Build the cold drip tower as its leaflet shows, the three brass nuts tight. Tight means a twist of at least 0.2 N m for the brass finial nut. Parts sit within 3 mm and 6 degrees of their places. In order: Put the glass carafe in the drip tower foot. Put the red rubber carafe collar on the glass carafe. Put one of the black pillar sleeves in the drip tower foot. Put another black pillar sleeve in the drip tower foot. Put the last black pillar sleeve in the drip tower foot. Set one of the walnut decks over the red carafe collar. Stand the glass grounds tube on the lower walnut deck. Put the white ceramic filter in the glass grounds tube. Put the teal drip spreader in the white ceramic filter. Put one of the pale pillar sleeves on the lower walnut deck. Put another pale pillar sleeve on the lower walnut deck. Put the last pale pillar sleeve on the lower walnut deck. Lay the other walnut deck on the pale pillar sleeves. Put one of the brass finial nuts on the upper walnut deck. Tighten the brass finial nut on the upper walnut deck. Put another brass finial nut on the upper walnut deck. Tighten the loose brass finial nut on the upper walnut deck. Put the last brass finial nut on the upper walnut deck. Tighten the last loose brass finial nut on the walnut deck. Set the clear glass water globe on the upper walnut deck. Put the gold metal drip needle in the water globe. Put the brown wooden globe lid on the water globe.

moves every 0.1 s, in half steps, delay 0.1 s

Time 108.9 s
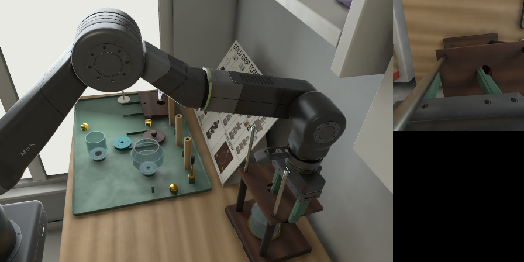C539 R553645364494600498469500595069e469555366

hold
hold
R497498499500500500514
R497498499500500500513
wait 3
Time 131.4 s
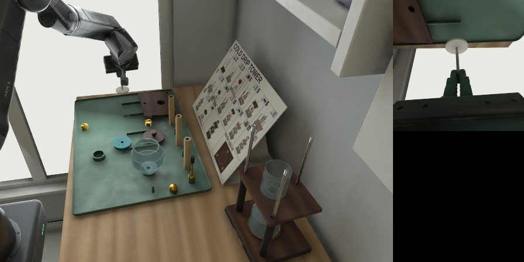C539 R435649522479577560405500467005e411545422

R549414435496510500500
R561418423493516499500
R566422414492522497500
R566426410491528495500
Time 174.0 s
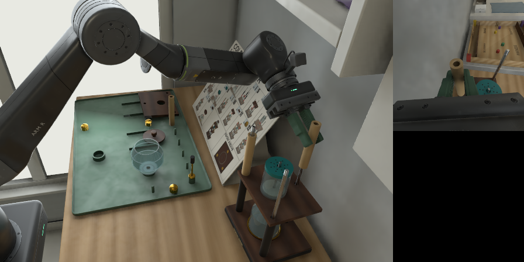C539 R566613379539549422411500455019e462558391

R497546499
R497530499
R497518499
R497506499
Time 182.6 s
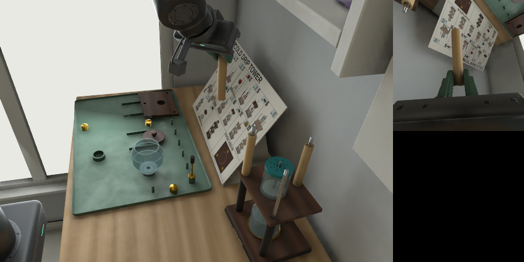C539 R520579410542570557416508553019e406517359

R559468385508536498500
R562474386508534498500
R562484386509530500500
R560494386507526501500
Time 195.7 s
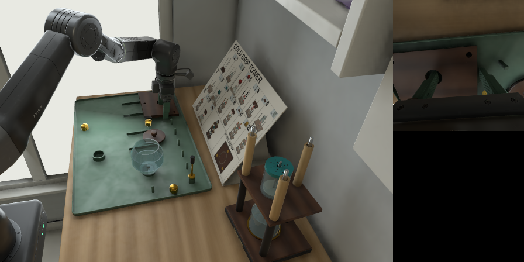C539 R475681504492600498527500404070e430579439

R499498498500500500490
R499498498500500500490
R498498496500500500490
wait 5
R499484498
R499468498
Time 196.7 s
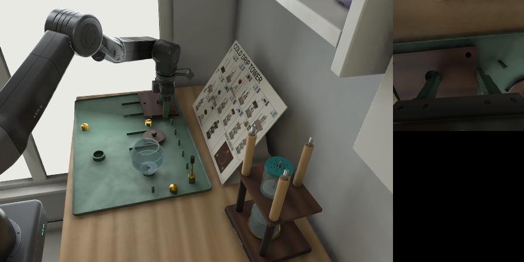C539 R475681504492600498527500404069e430579439

R500442496502504499500
R501420488502508499500
R508402470503520497500
R515396451502532495500
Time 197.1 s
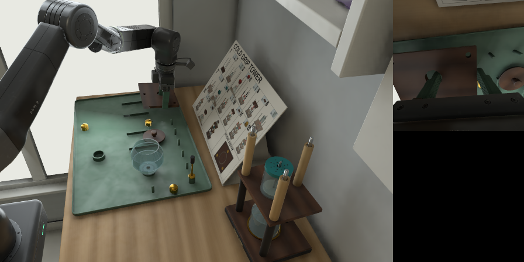C539 R475667502492600499522500403069e429573436

R519396436503546492500
R522406428505558491500
R522420419507566490500
R522432415507568492500
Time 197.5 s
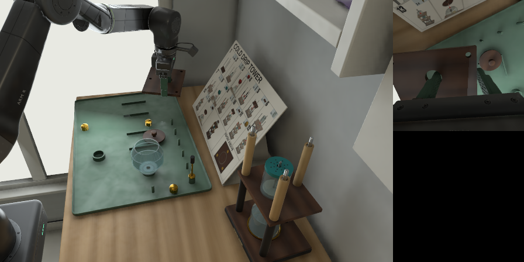C539 R481645486500600504478504402069e425549419

R522440410508570494500
R523446406510574493500
R519452403511576495500
R516456405512574497500
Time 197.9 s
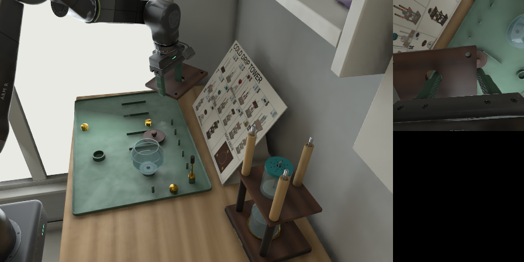C539 R486634466509599510431513429069e421535402

R517460404512574497500
R519462403513576499500
R519462403515578500500
R522462404515576500500
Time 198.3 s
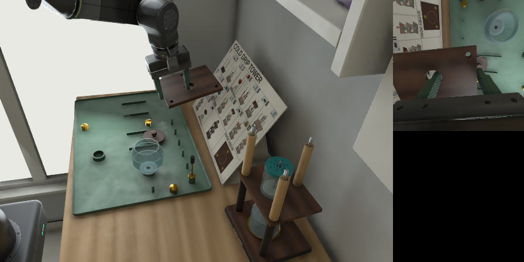C539 R490627449515598512406518472069e418528390

R523460401514576502500
R523458401514576502500
R522456400514574502500
R523456397514572502500
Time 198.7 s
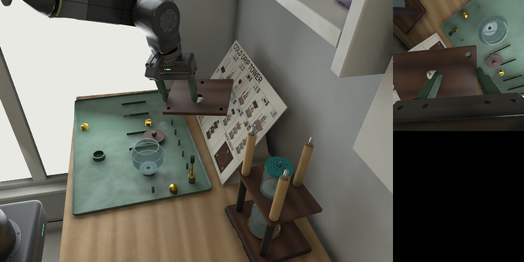C539 R495618427521597513406516531069e413521377

R525458396516572501500
R526458398516570501500
R528458394514566502500
R535460394512560503500
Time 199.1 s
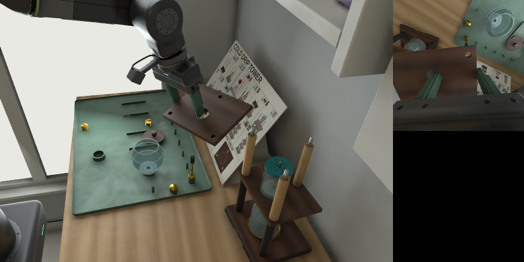C539 R501608402526596512440507580069e406517363

R543468397510548502500
R547478406507536501500
R549488425504524500500
R544494442502512499500
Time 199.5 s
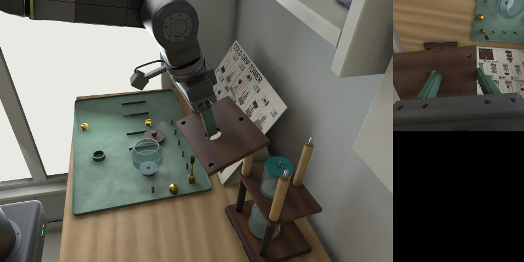C539 R511603382528595511465500594069e408518359

R531496462499506498500
R518496476499502498500
R508496490
hold
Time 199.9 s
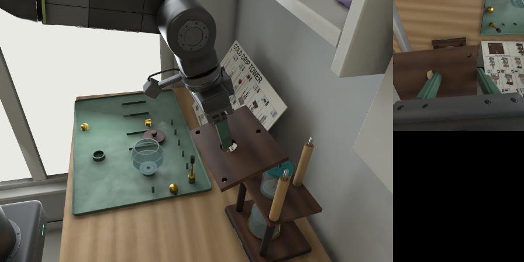C539 R516603376529595510467500595069e411518359

hold
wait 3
R496498502
hold
hold
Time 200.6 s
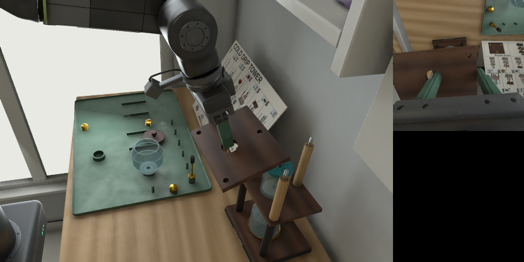C539 R516603376529595510467500595069e412518359

hold
R509500505498500501500
R521502508497500503500
R532502512498500505500
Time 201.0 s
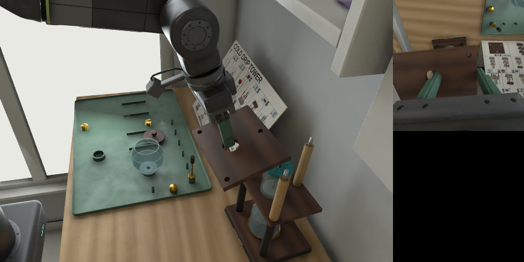C539 R518603377528596509467501594069e414519360

R536500512499502507500
R539500513497502508500
R544502515495500509500
R547502516496500511500
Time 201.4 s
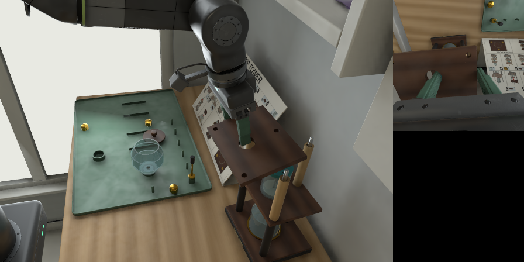C539 R526604380522597507468500595069e422522363

R547502516496500511500
R545502517496500511500
R543502517496500511500
R540500515495500513500
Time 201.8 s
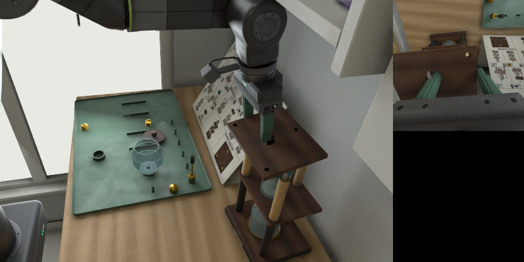C539 R537605384513599504468500595069e436529367

R536500512495500513500
R531500510495500513500
R523500507495500513500
R511500504496500511500
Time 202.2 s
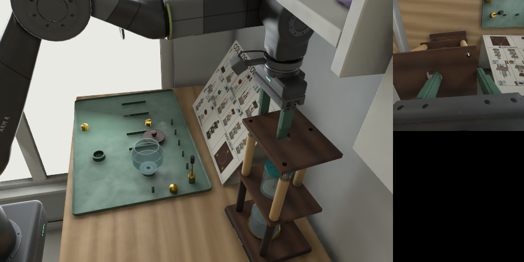C539 R545605387502600500468500595069e452540373

hold
hold
R497496499
hold
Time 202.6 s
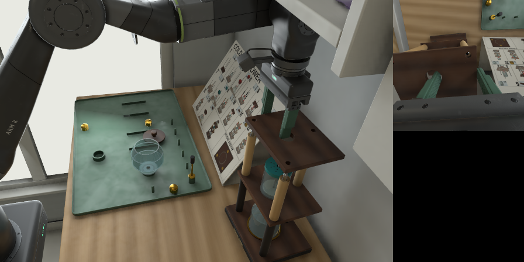C539 R545605387499600500468500595069e454542373

R500502500
R497504499501500497500
R497504499
R497502497
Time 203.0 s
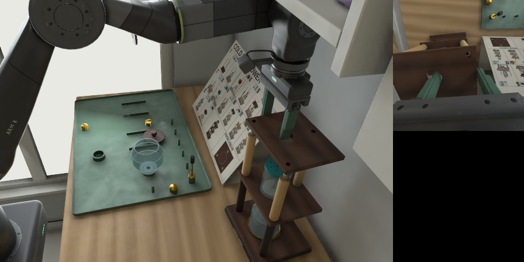C539 R546606387500600500468500595069e453541373

R497504499
R499502498
R499502498
R499502498
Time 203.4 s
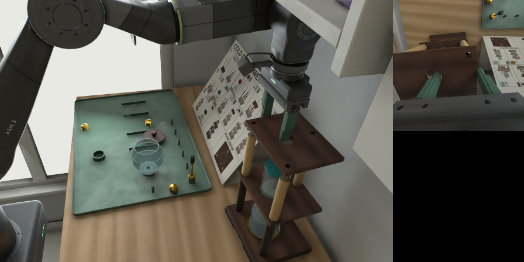C539 R546607387500600500468500595069e453541373

R498506501
R498506501
R498506501
R497506499
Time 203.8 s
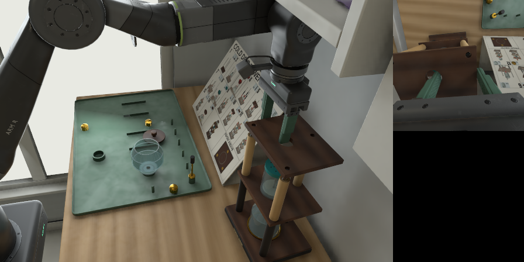C539 R546609387500600500468500595069e454542373

R497508499
R497508499
R497508499
R497508499
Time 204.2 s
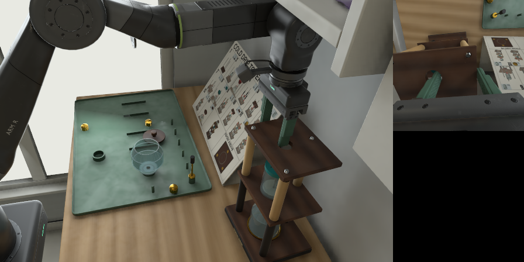C539 R546611387500600500468500595069e454542373

R497508499
R497506499
R497502499
hold
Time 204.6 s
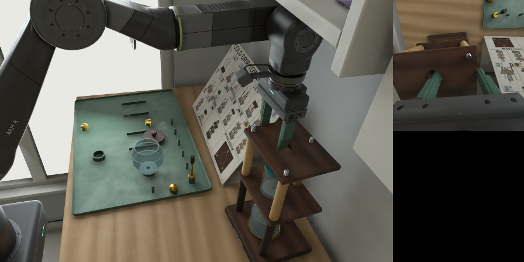C539 R546613387500600500468500595069e454542373

hold
R497500499500500500514
R497500499500500500513
hold
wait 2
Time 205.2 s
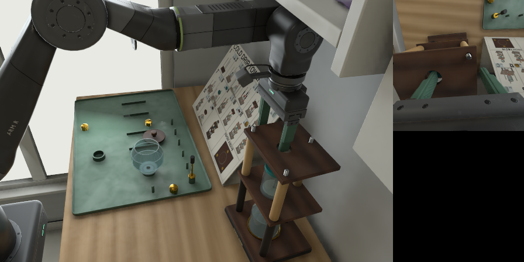C539 R546613387500600500468500595083e454542374

hold
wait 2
R497488499
R497476499
R498472501
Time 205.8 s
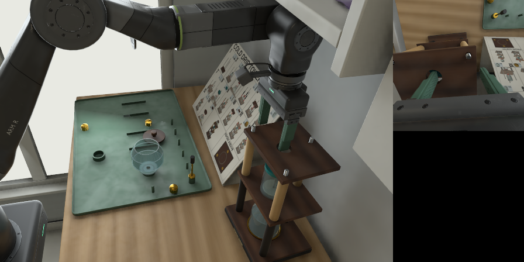C539 R546612387500600500468500595082e454542373

R496476506
R488484521500498500500
R479490536
R468496559500492500500
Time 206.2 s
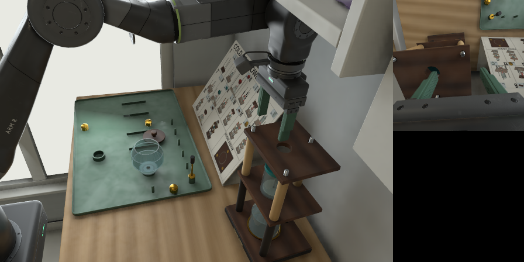C539 R544608390500600500467500594082e453541374

R457500579502486499500
R449504594502476499500
R440508600502466499500
R437512602502456499500
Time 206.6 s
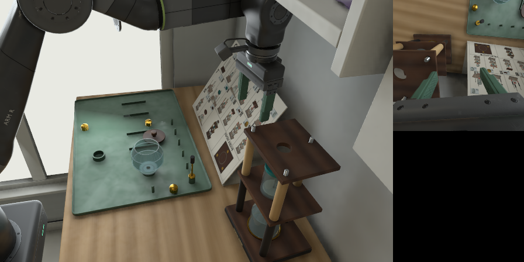C539 R535608408500600500454500589082e447538380

R433514597504448500500
R426520592504444500500
R419524586504442498500
R414526581503440497500
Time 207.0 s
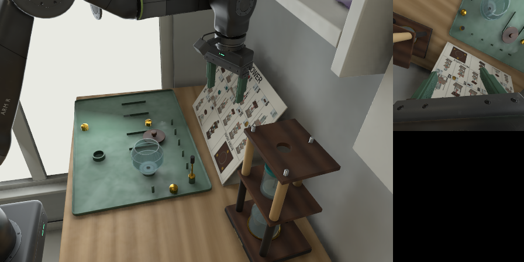C539 R518613432500600503420499560082e436535388

R414528577503440497460
R415530570502438499500
R414534566500438500500
R414540566501438497500
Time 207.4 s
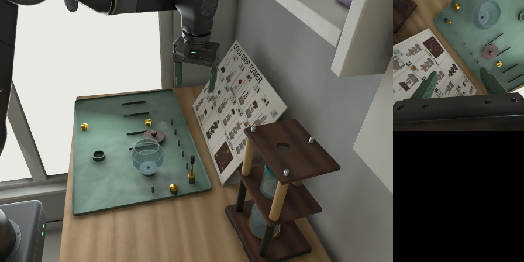C539 R499620448500600504402500518082e427533394

R414546566501436497500
R418550566499436498500
R424554568497438497500
R431558569497440497500
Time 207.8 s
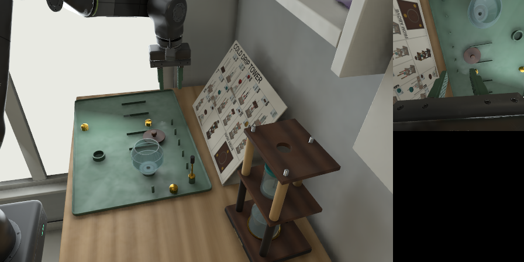C539 R482631463501600503405502470042e421534402

R437562569497442499500
R446574565498446501500
R454586559498452501500
R463594548500462500500
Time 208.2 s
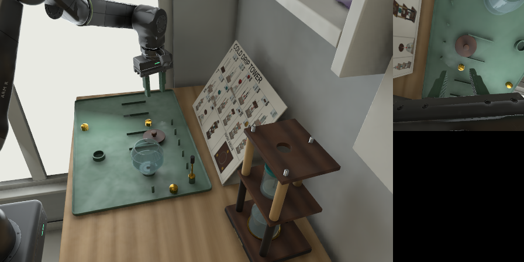C539 R471645476500600500422501438042e419540411

R468594535500472500500
R474582521500482500500
R480566514500490500500
R488544508
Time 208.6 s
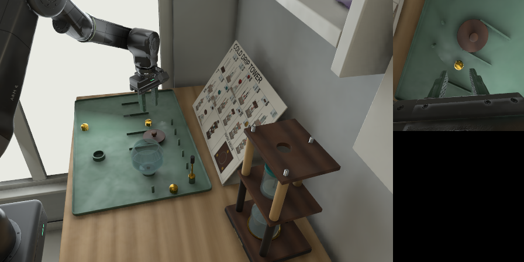C539 R464666484500600499435500424042e420552425

R493526503
R496510502502500499500
hold
hold
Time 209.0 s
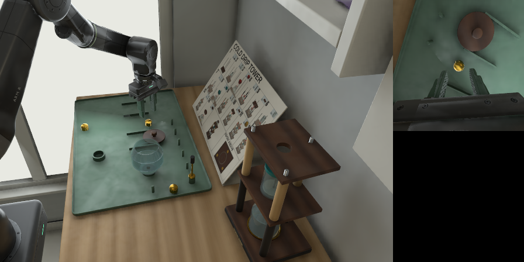C539 R463670485501600500436500423042e420554426

hold
hold
R500498496
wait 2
R498496496
hold
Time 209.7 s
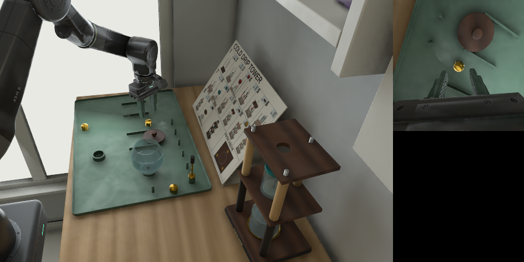C539 R463670485501600500436500423042e420553426

hold
R497508499
R497522499
R496538500
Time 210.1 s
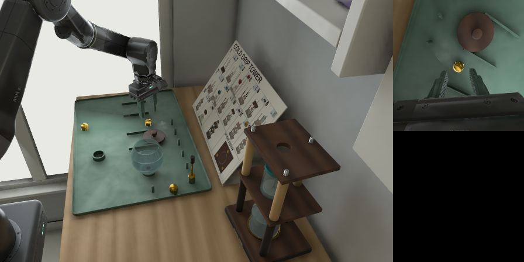C539 R463671485501600500436500423042e420554426

R496548500
R497542499
R499528498
R498512496
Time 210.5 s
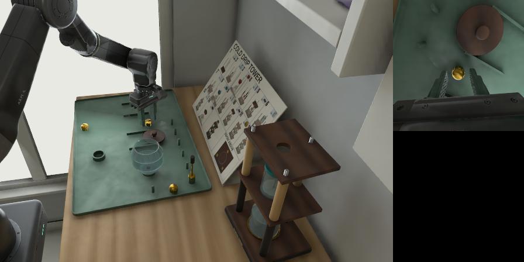C539 R463681485501600500436500423042e421559431

hold
R499498498
R499498498500500500460
R499498498500500500460
R499498498500500500460
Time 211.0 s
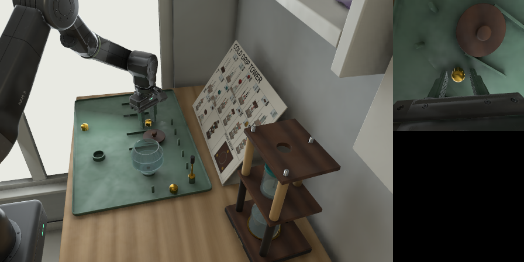C539 R463682485500600500436500423042e421560431

R499498498500500500460
hold
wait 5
R499484498
R499468498
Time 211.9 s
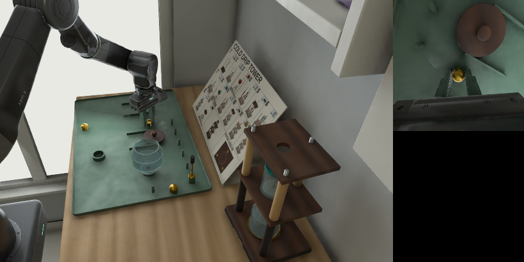C539 R463682485500600499436500423025e422560431

R500442496502498499500
R501420488502496499500
R512408474503494501500
R525408458503492503500
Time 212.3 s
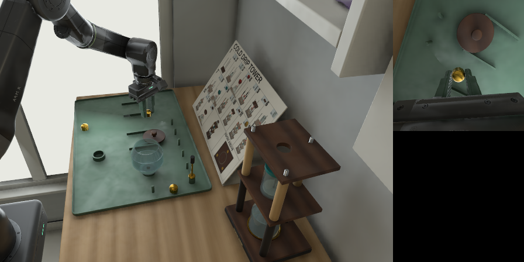C539 R463668483501600501437501422025e420553426

R534410440505486502500
R537410428505482502500
R542416419506480504500
R546424413508478503500
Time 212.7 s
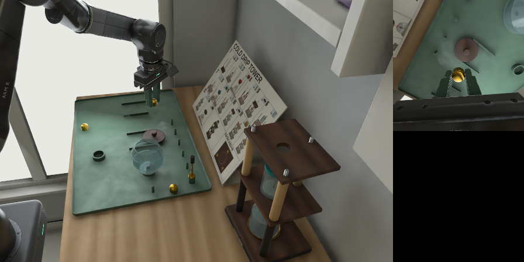C539 R471649470498600505446503416025e420540412

R549428411507478501500
R551428410504478500500
R553434409503478501500
R555438409502478499500
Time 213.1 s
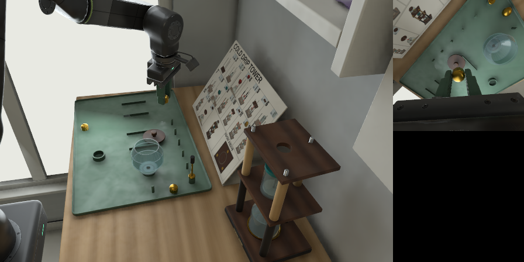C539 R484632449496599510463507407025e422530392

R557444403501478497500
R559450398498480496500
R560458397497482497500
R562464396496484495500
